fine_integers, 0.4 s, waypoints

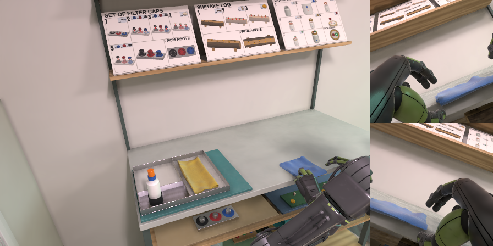R 381 -106 24, 80 38 -47, 51 -1 86, 44, tips 15 17 124, 23 76 125, 6 76 125, -10 40 66, -22 39 59. L 380 40 21, 80 -39 -46, -50 1 -87, 44, tips 15 -17 124, 23 -77 125, 6 -76 125, -10 -40 66, -21 -39 60. Base. Camera -248 731 699, 88 -26 -41, -32 -94 -9
38073,-10569,2420,14851,18421,12756,4364,1508,1748,12448,2325,7607,12540,614,7618,12537,-986,4015,6595,-2160,3898,5936,38006,4015,2128,-14519,18541,-12936,4433,1509,-1732,12446,2332,-7687,12550,591,-7643,12525,-969,-4037,6643,-2078,-3903,5986,0,0,0

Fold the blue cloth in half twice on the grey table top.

41117,-8837,1214,14746,18384,12902,4366,1500,1778,12445,2328,7592,12540,615,7607,12540,-986,4020,6659,-2150,3898,5943,41363,1963,1137,-14501,18617,-12926,4410,1509,-1633,12446,2336,-7749,12546,591,-7743,12524,-971,-4038,6653,-2139,-3840,5953,-6,-3,-2
